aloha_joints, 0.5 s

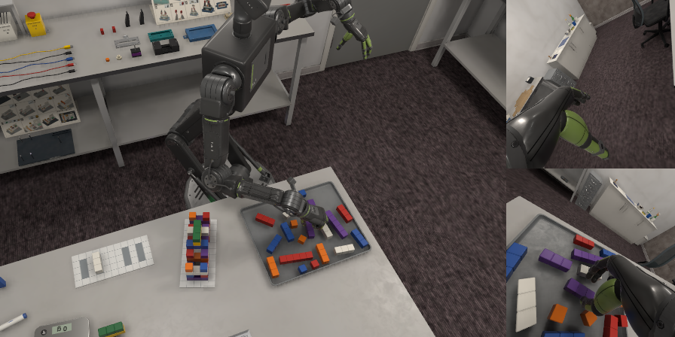R joints 11 29 0 93 48 -72 -31, 485 -307 60, 0 0 -100, 85 53 0, 36, tips 15 22 124, 23 72 125, 6 72 125, -10 40 66, -22 39 59. L joints 20 71 13 134 73 -98 38, 368 344 366, 0 0 -100, -100 0 0, 96, tips 15 12 123, 21 -106 124, 4 -106 125, -13 -107 122, -28 -104 102. Torso joints 445. Base. Camera 542 -1142 1469, -21 55 -81, 90 42 6
[0.341, 1.245, 0.220, 2.332, 1.278, -1.712, 0.656, 1.00, 0.015, 0.012, 0.123, 0.021, -0.106, 0.124, 0.004, -0.106, 0.125, -0.013, -0.107, 0.122, -0.028, -0.104, 0.102, 0.199, 0.502, -0.002, 1.615, 0.831, -1.248, -0.546, 0.37, 0.015, 0.022, 0.124, 0.023, 0.072, 0.125, 0.006, 0.072, 0.125, -0.010, 0.040, 0.066, -0.022, 0.039, 0.059, 0.445, 0.000, 0.000, 0.000]

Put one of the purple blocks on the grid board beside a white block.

[0.340, 1.245, 0.221, 2.332, 1.278, -1.712, 0.656, 1.00, 0.015, 0.012, 0.123, 0.021, -0.106, 0.124, 0.004, -0.106, 0.125, -0.013, -0.107, 0.122, -0.028, -0.104, 0.102, 0.184, 0.480, -0.013, 1.527, 0.839, -1.166, -0.611, 0.37, 0.015, 0.022, 0.124, 0.023, 0.072, 0.125, 0.006, 0.072, 0.125, -0.010, 0.040, 0.066, -0.021, 0.039, 0.059, 0.445, 0.000, 0.000, 0.000]
